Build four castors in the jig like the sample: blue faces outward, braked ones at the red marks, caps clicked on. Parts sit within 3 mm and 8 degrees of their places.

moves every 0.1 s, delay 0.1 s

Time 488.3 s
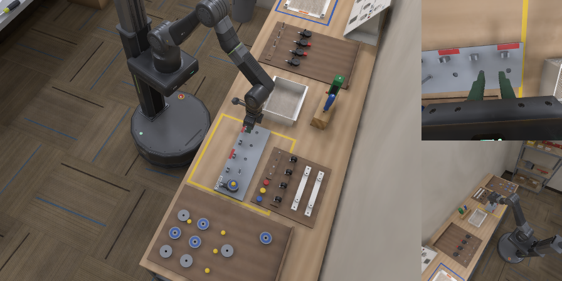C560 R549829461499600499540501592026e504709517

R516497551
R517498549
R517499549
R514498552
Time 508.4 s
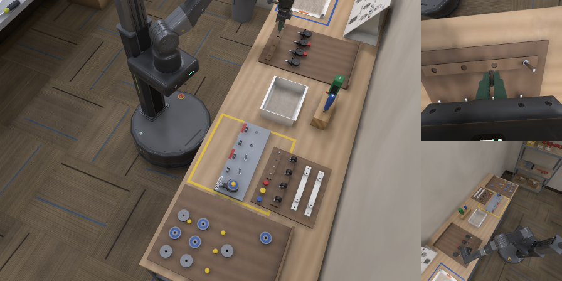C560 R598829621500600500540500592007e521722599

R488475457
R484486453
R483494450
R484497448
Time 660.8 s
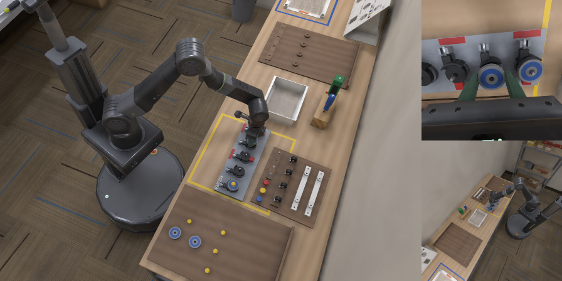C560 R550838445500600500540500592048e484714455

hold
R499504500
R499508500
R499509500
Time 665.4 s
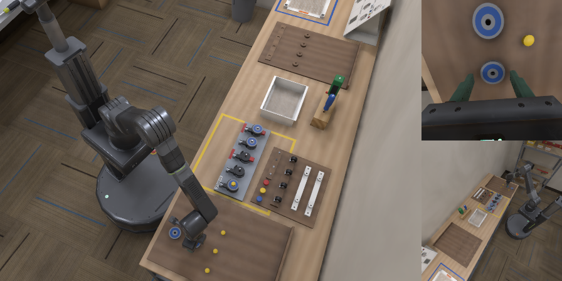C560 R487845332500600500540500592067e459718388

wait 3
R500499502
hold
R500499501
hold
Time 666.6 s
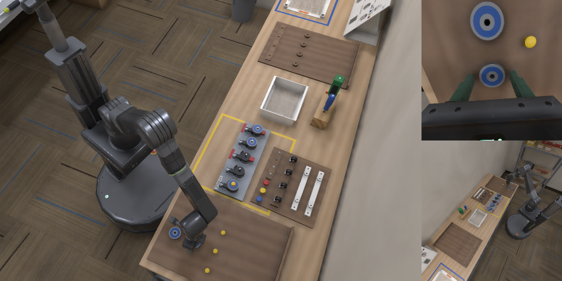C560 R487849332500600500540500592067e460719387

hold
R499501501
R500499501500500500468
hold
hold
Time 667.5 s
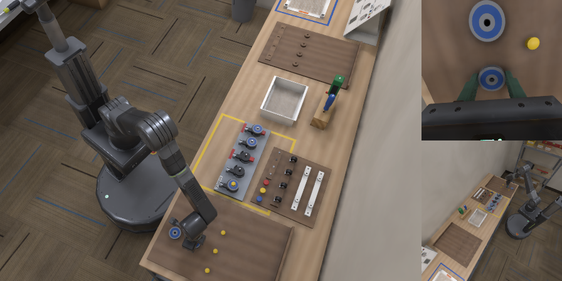C560 R486850332500600500540500592049e461720386

hold
R500493501
R500485501
R500472504
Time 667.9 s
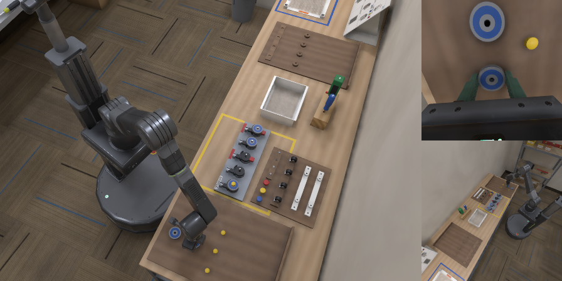C560 R486847332500600500540500592049e460718387

R503462509
R511459520
R518464531
R523476539
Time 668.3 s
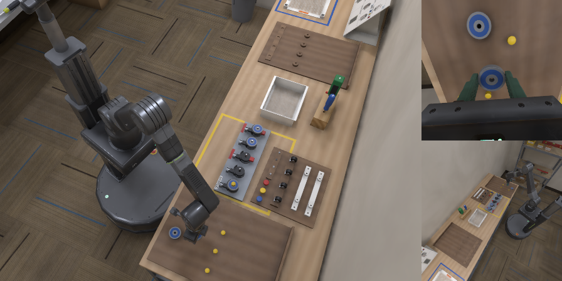C560 R491831341500600500540500592049e456708398

R525487542
R526495544
R527498545
R527499545
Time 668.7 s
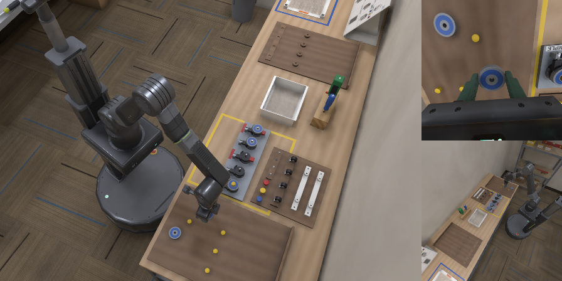C560 R502828360499600500540500592049e460704410

R526498545
R525498545
R525499545
R526500545
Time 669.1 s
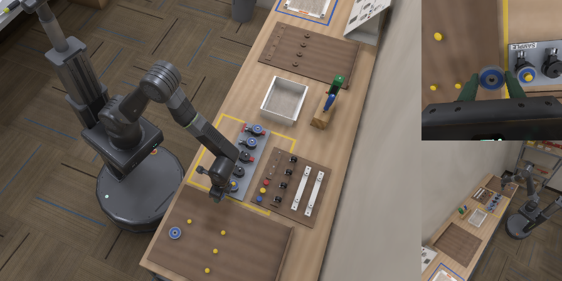C560 R514827380499600500540500592049e464702421

R526500545
R526501546
R526502546
R526501546
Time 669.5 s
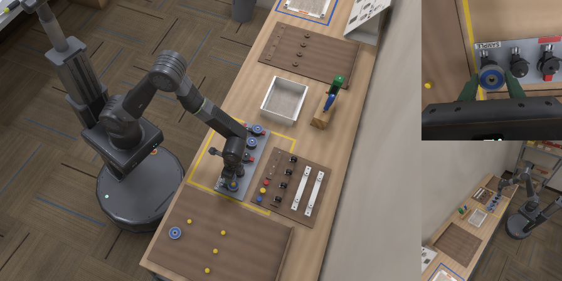C560 R526828400499600500540501592049e469703432

R525500545
R524501545
R523504544
R520510536
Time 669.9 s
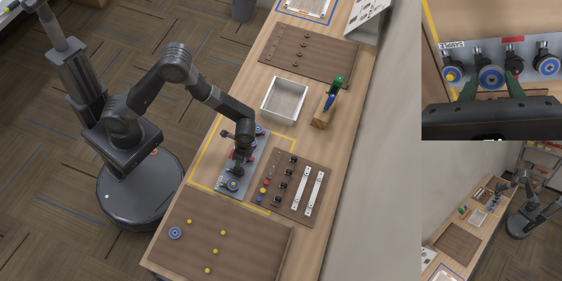C560 R537829420499600500540501592049e475706442

R515515526
R508514514
R502509505
R499504500
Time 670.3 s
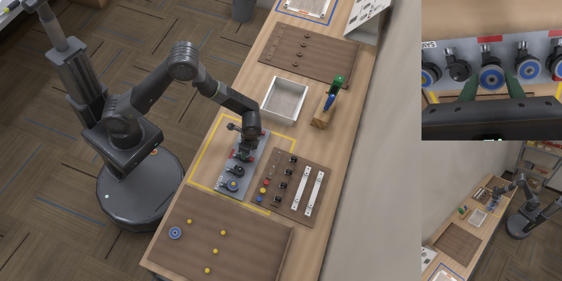C560 R541835427500600500540500592049e480710446

hold
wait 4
R498499499
hold
R498499499
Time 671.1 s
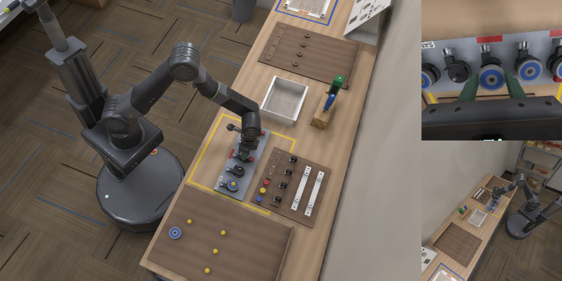C560 R541836427500600500540500592049e480710446

hold
hold
R500499500
hold
R500500501
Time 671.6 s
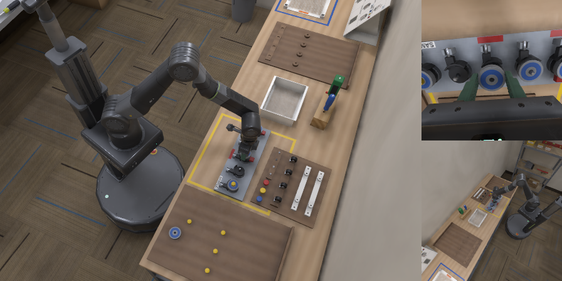C560 R541836427500600500540500592049e480710446

R500501501
R500502500
R500503500
R499503500
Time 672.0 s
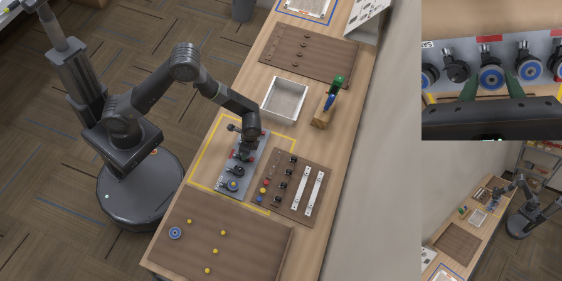C560 R542837427500600500540500592049e481711446

R499502500
hold
hold
hold
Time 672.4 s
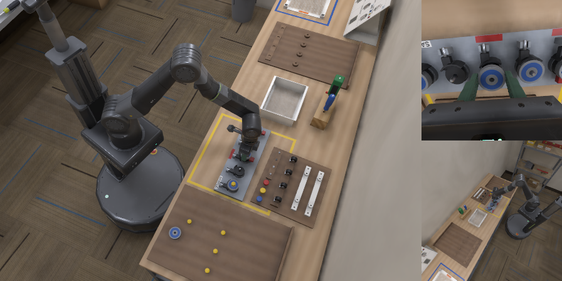C560 R542838427500600500540500592049e481711446

R498504500
R498509500
R498509500
R498506500
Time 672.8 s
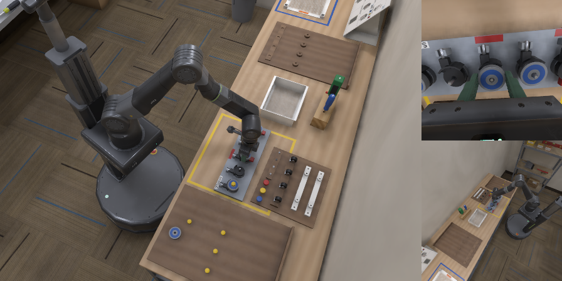C560 R542841427500600500540500592049e483713446

R499503500
R500502500500500500515
R499500500500500500512
hold
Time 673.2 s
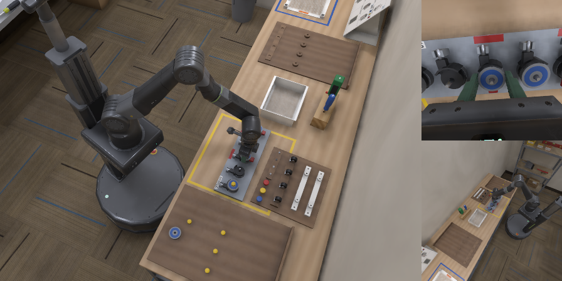C560 R542842427500600500540500592049e484714446

R499500500
hold
hold
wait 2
R499492500
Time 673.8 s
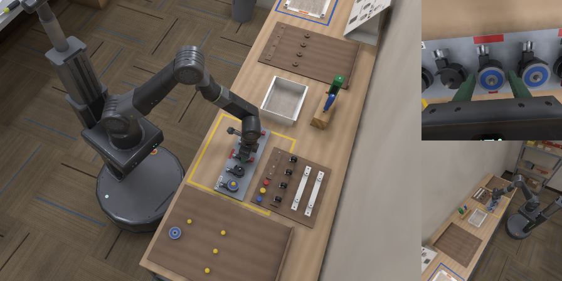C560 R542842427500600500540500592061e484714446

R499483499
R495474496
R489470490500500499506
R478474478
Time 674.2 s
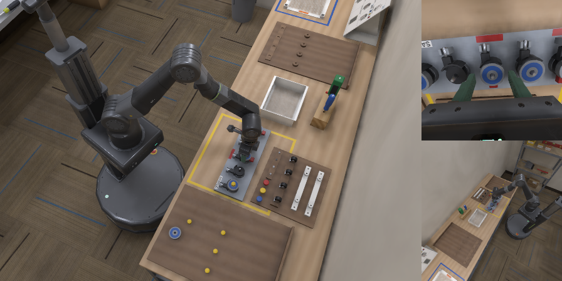C560 R541834426500600500540500592061e477708445

R468482466
R464490460
R463496459
R463499459
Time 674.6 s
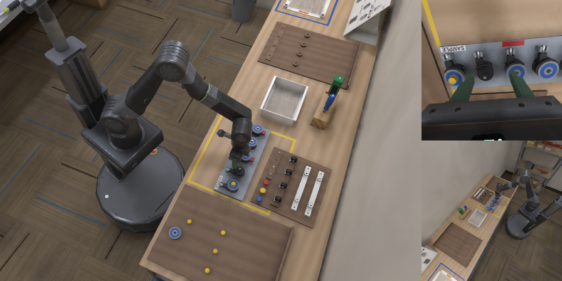C560 R528828411501600500540499592067e468701436

R462499460
R462498459
R462497458
R462497458
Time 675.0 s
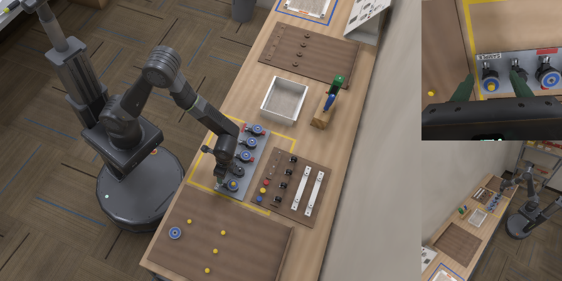C560 R512827393501600501540499592067e461698427

R462498460
R462500461
R462502461
R461501459
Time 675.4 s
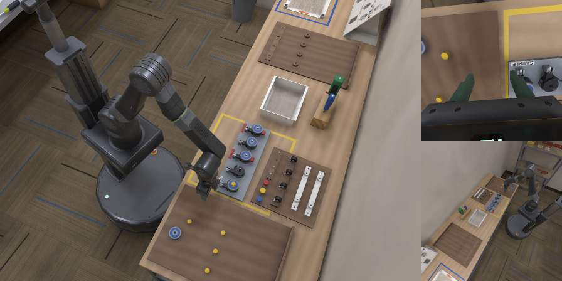C560 R495827375501600501540499592067e454697417

R461499458
R462500459
R464504461
R466511463
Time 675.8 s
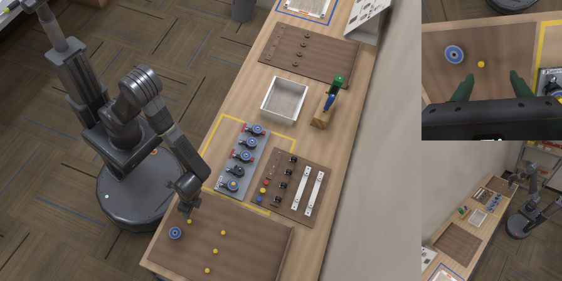C560 R479828356501600501540499592067e448699406

R468519465
R476529474
R486535483
R494529492
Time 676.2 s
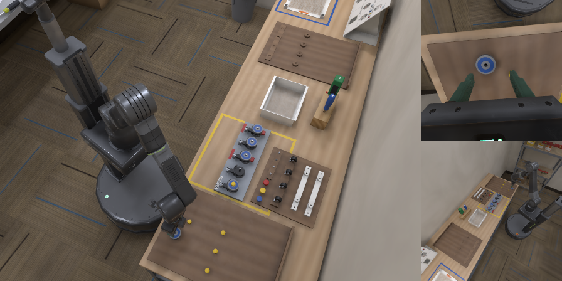C560 R467838342501600501540499592067e448707393

R497517498
R499507501
hold
hold
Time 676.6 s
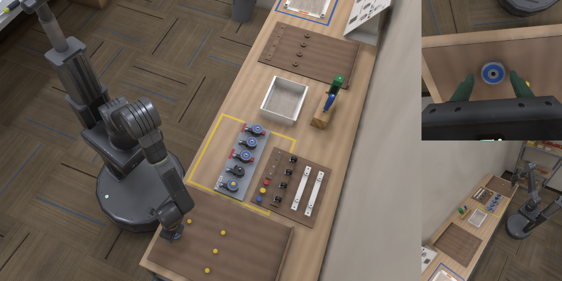C560 R466845341500600500540500592067e449709390

hold
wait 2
R501499502
hold
hold
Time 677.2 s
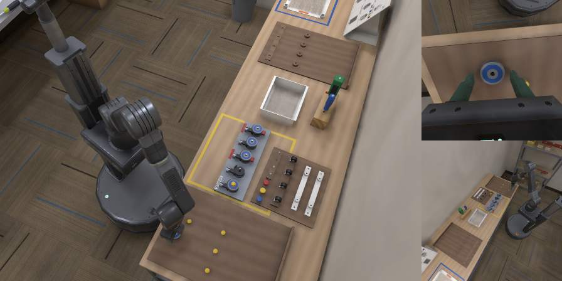C560 R466845341500600500540500592067e450709390

hold
R499505502
R499511503
R500512502
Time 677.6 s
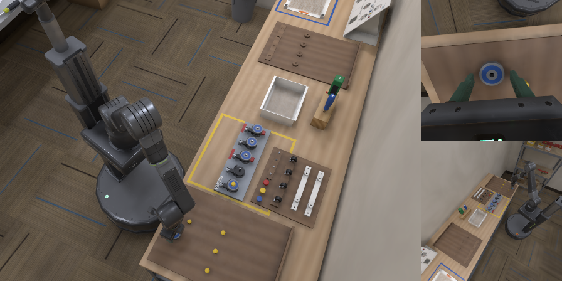C560 R466848342500600500540500592067e451711389

R500509501
R499504501
R499501501
hold
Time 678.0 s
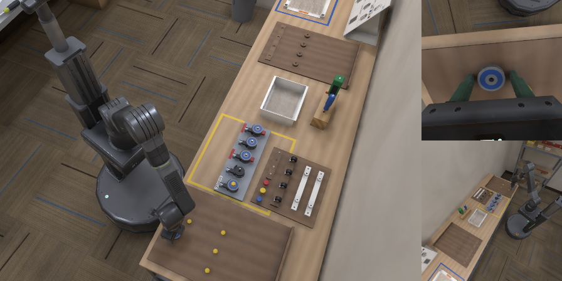C560 R466850342500600500540500592067e452712388

R500499501500500501469
hold
hold
hold
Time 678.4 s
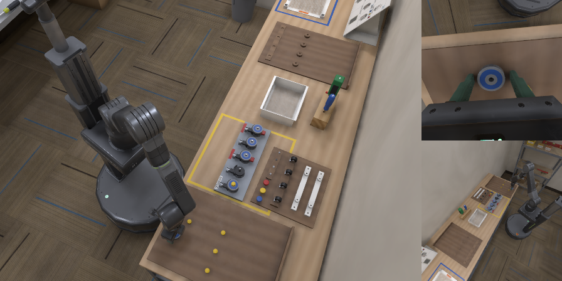C560 R466850342499600500540500592055e452712388

hold
hold
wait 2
R499492500
R500483501
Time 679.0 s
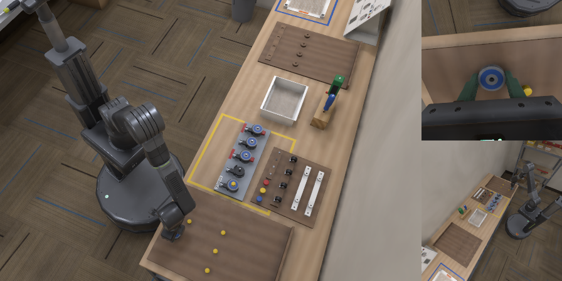C560 R466849342499600500540500592049e451712388

R504471505
R511463511
R522465522
R532473532500500500500
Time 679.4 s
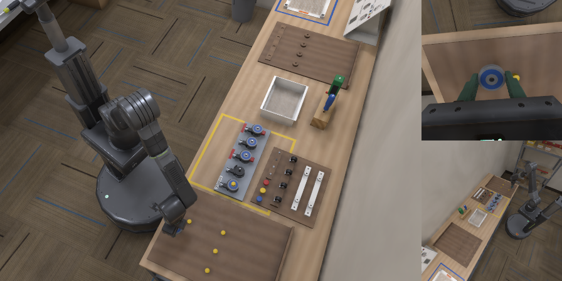C560 R471835347500600500540500592049e449703399

R537484536
R537493537
R536498538
R536499539500500499500
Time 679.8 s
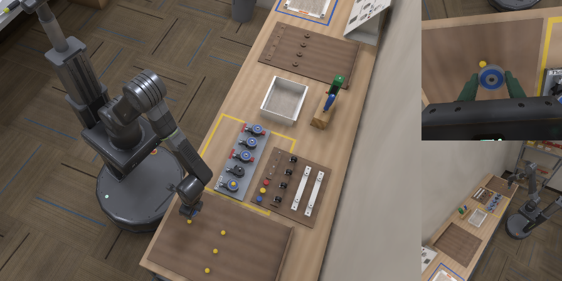C560 R487831363499600500540501592049e454700410

R538499539
R539499538
R540499538
R541499539
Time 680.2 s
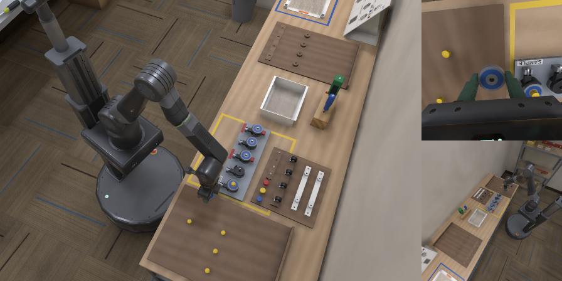C560 R505831380500600499540501592049e462701420

R540499540
R539499540
R540499539
R539500538
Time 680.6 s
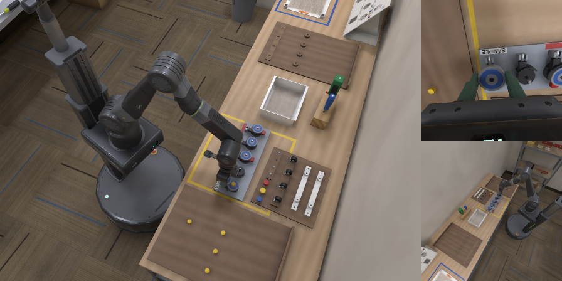C560 R523831397500600499540501592049e470704430

R535504533
R528508527
R515510515
R504509505
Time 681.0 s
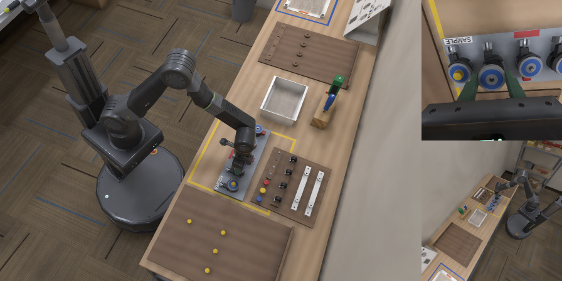C560 R535834409499600499540501592049e477708436

R499505500
hold
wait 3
R498499499
R497499499
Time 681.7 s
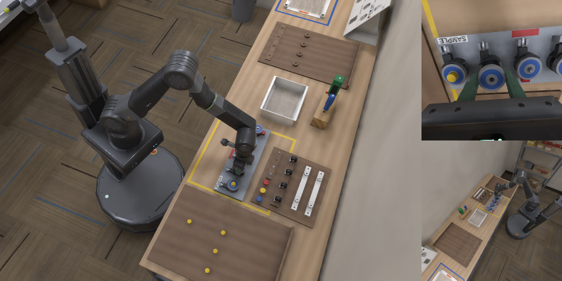C560 R535836409500600500540500592049e478709436

hold
hold
hold
R499500500
hold
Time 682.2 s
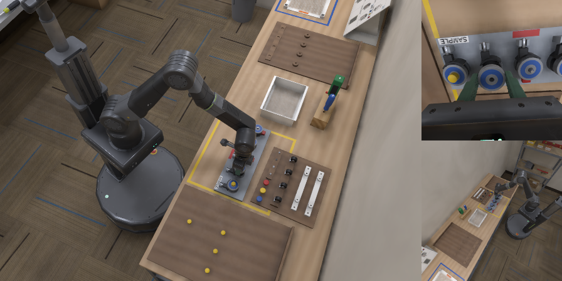C560 R535836409500600500540500592049e478709436

R499501500
R498501500
R498502500
R499503500
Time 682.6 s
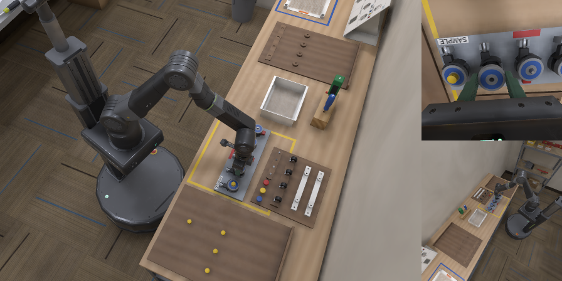C560 R534837409500600500540500592049e478709436

R499503500
R499502500
hold
R499500500
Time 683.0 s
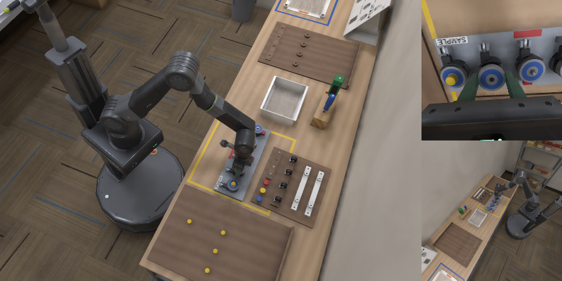C560 R535838409500600500540500592049e479710436

hold
hold
R498504500
R497508500
R498509500
